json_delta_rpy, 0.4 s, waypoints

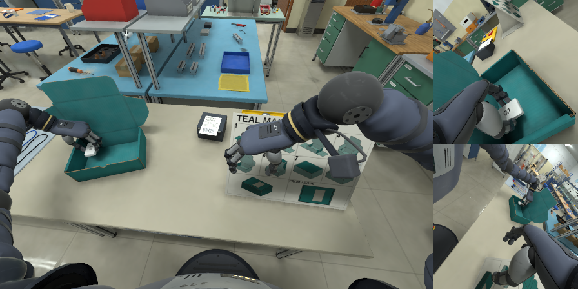R 331 -70 253, 0 0 -100, 14 99 0, 66, tips 15 6 125, 23 87 125, 7 87 125, -10 40 66, -21 39 59. L 507 521 77, 0 -1 -100, -29 96 -1, 30, tips 15 -23 124, 23 -68 125, 7 -68 125, -10 -43 56, -22 -42 51. Base. Head 2 50. Camera 127 3 587, 64 3 -77, 4 -100 0

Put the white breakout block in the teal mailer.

{"right": {"position": {"x": -0.1, "y": 0.2, "z": 0.0}, "thumb": {"thumb_x": 0.0, "thumb_y": 0.0, "thumb_z": -0.4}, "index": {"index_x": 0.3, "index_y": 0.5, "index_z": 0.3}, "middle": {"middle_x": 0.0, "middle_y": 0.2, "middle_z": 0.0}, "ring": {"ring_x": 0.0, "ring_y": 0.0, "ring_z": -0.2}, "little": {"little_x": -0.6, "little_y": 0.0, "little_z": 0.2}}, "left": {"position": {"x": -0.3, "y": -0.3, "z": -54.4}, "rotation": {"roll": 0.5, "pitch": 0.0, "yaw": 0.1}, "grip": 0.17, "thumb": {"thumb_x": 1.4, "thumb_y": -23.1, "thumb_z": -6.0}, "index": {"index_x": -0.8, "index_y": 11.3, "index_z": -3.1}, "middle": {"middle_x": -0.6, "middle_y": 11.3, "middle_z": -4.0}, "ring": {"ring_x": -0.4, "ring_y": 0.5, "ring_z": -0.2}, "little": {"little_x": 0.6, "little_y": 0.4, "little_z": 0.3}}}
